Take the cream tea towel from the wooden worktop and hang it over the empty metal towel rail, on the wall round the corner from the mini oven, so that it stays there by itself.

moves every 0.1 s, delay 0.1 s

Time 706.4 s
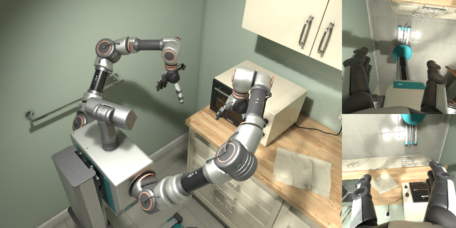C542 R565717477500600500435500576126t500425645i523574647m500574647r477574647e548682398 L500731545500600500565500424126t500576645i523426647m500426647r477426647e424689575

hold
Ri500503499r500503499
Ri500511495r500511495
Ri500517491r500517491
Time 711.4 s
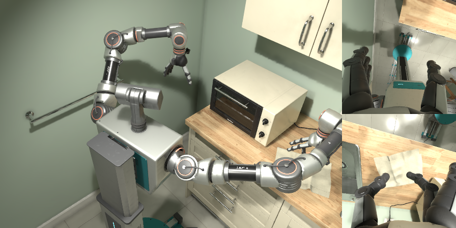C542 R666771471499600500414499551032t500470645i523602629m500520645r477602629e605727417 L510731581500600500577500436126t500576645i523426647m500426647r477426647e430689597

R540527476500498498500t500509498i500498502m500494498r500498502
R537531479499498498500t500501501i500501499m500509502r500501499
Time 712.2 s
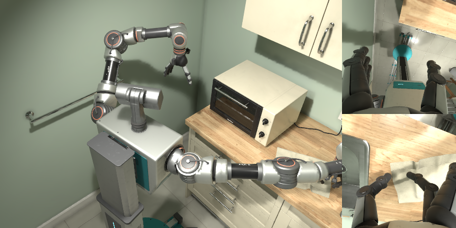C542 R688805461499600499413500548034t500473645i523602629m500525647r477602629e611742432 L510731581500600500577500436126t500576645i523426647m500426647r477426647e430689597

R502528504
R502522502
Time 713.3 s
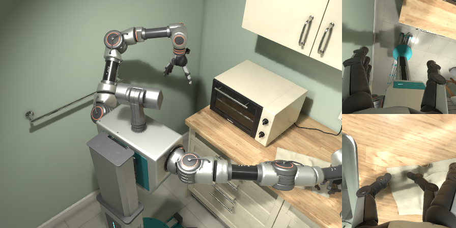C542 R688817463500600500413500549034t500473645i523602629m500525647r477602629e611749434 L510731581500600500577500436126t500576645i523426647m500426647r477426647e430689597

R499511503
R499508502
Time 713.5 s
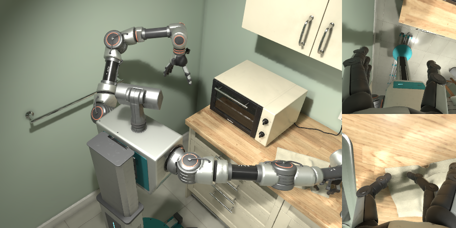C542 R688820464500600499413500548034t500473645i523602629m500525647r477602629e611750435 L510731581500600500577500436126t500576645i523426647m500426647r477426647e430689597

R499504500
R500503499
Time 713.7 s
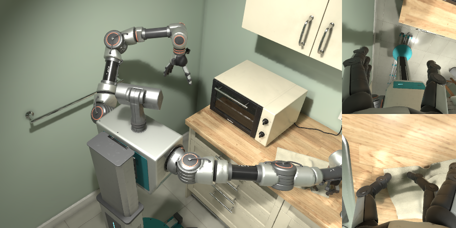C542 R688821464500600499413500548034t500473645i523602629m500525647r477602629e611750435 L510731581500600500577500436126t500576645i523426647m500426647r477426647e430689597

hold
R500502500
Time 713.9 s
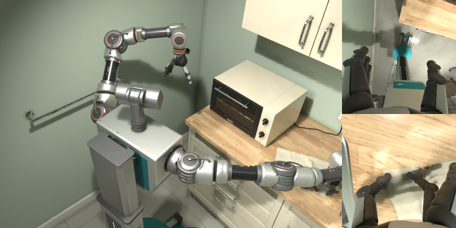C542 R688821464500600500413500548034t500473645i523602629m500525647r477602629e611751435 L510731581500600500577500436126t500576645i523426647m500426647r477426647e430689597

R500502500
R500502500
hold
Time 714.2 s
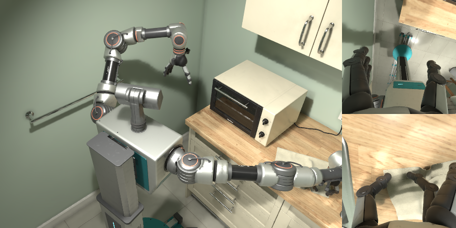C542 R688822464500600500413500548034t500473645i523602629m500525646r477602629e611751435 L510731581500600500577500436126t500576645i523426647m500426647r477426647e430689597

hold
Rt500505500m500495500
hold
R500503500
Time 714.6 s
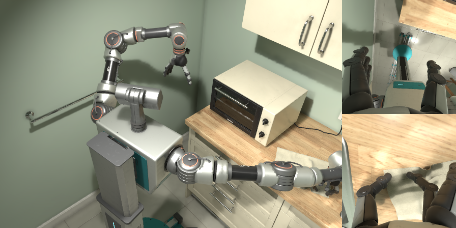C542 R688822464500600500413500548030t500475645i523602629m500523646r477602629e611751435 L510731581500600500577500436126t500576645i523426647m500426647r477426647e430689597

Rt500504500m500495500
R500502500t500504500m500496500
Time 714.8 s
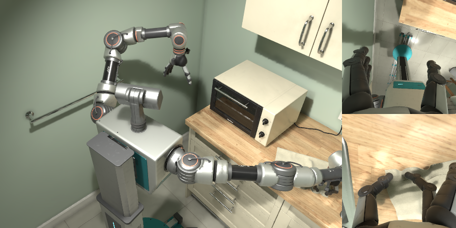C542 R688822464500600500413500548024t500478645i523602629m500520646r477602629e611751435 L510731581500600500577500436126t500576645i523426647m500426647r477426647e430689597

Rt500504500m500496500
Rt500504500m500496500
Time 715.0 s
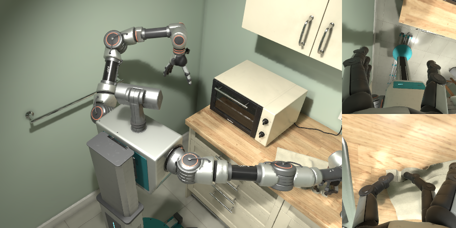C542 R688822464500600500413500548019t500480644i523602629m500517646r477602629e611751435 L510731581500600500577500436126t500576645i523426647m500426647r477426647e430689597

R500503500t500504500m500496500
Rm500496500
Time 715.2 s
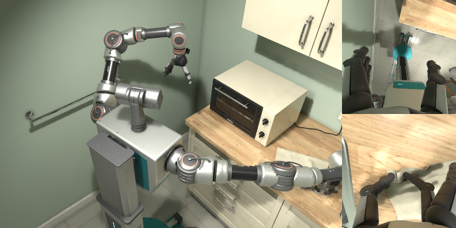C542 R688822464500600500413500549015t500482644i523602629m500515646r477602629e611751435 L510731581500600500577500436126t500576645i523426647m500426647r477426647e430689597

Rt500503501m500496501
Rt500503501m500496501
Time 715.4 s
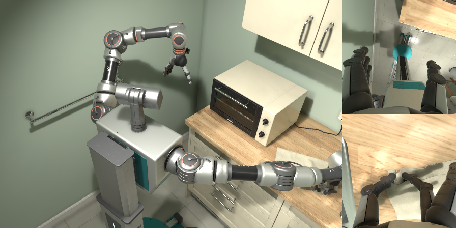C542 R688822464500600500413500549011t500484644i523602629m500512646r477602629e611751435 L510731581500600500577500436126t500576645i523426647m500426647r477426647e430689597

Rt500503501m500496501
R500503499t500504500m500495500
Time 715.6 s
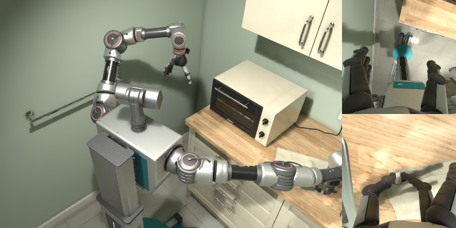C542 R688821464500600500413500549007t500486645i523602629m500510647r477602629e611751435 L510731581500600500577500436126t500576645i523426647m500426647r477426647e430689597

Rt500505500m500495500
Rt500505500m500495500
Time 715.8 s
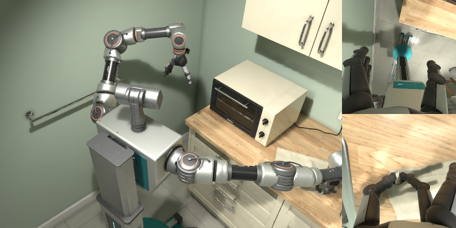C542 R688821464500600500413500548001t500488645i523602629m500507647r477602629e611751435 L510731581500600500577500436126t500576645i523426647m500426647r477426647e430689597

Rt500504500m500495500
Rt500501500m500497500
R501503500t500510496i500498502m500485493r500498502
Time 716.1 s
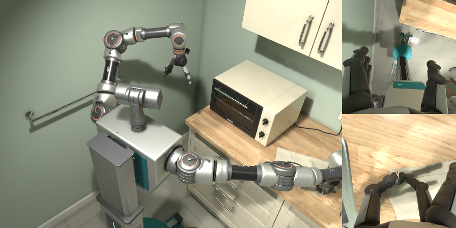C542 R688821464500600500413500548000t500488646i523602629m500506648r477602629e611751435 L510731581500600500577500436126t500576645i523426647m500426647r477426647e430689597

Rt500519490i500494505m500472483r500494505
Rt500526485m500463474
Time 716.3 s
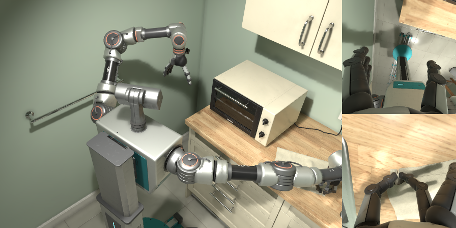C542 R688821464500600500413500549000t500489645i523602630m500506647r477602630e611751435 L510731581500600500577500436126t500576645i523426647m500426647r477426647e430689597

Ri500494505r500494505
Ri500494505r500494505
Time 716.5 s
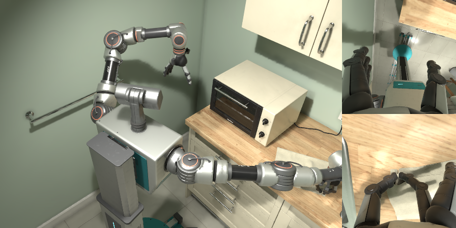C542 R688821464500600500413500549000t500489645i523597634m500506647r477597634e611751435 L510731581500600500577500436126t500576645i523426647m500426647r477426647e430689597

Ri500493505r500493505
Ri500493505r500493505
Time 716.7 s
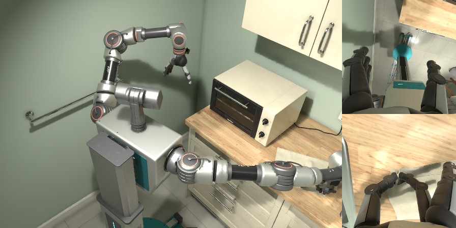C542 R688821464500600500413500549000t500489645i523594636m500506647r477594636e611751435 L510731581500600500577500436126t500576645i523426647m500426647r477426647e430689597

Ri500493504r500493504
R501497500i500493504r500493504
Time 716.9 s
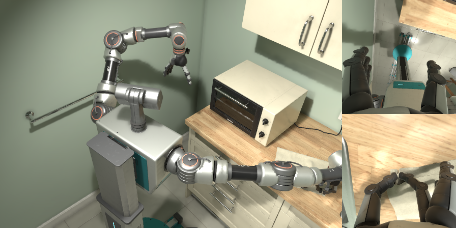C542 R688821464500600500413500549000t500489645i523590639m500506647r477590639e611751435 L510731581500600500577500436126t500576645i523426647m500426647r477426647e430689597

R500489499i500494504r500494504
R499480500i500494503r500494503
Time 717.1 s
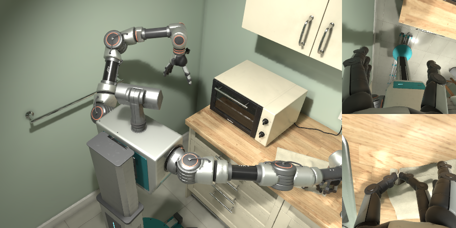C542 R688819464500600500412500548000t500489645i523585642m500506647r477585642e611749434 L510731581500600500577500436126t500576645i523426647m500426647r477426647e430689597

R496471501
R492464504501500499500i500498501r500498501
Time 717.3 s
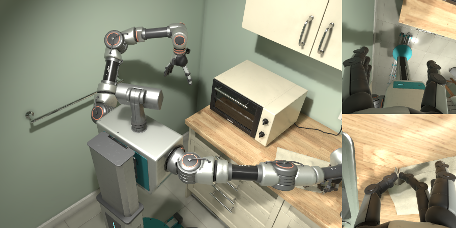C542 R688815464500600500412500548000t500489645i523582643m500506647r477582643e611748434 L510731581500600500577500436126t500576645i523426647m500426647r477426647e430689597

R488462506503500499500i500497501r500497501
R484460508504500499500
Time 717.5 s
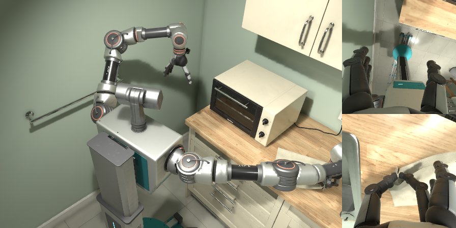C542 R685805466501600502413500548000t500489645i523581644m500506647r477581644e610742428 L510731581500600500577500436126t500576645i523426647m500426647r477426647e430689597

R480457511504500498500
R476455513505500498500
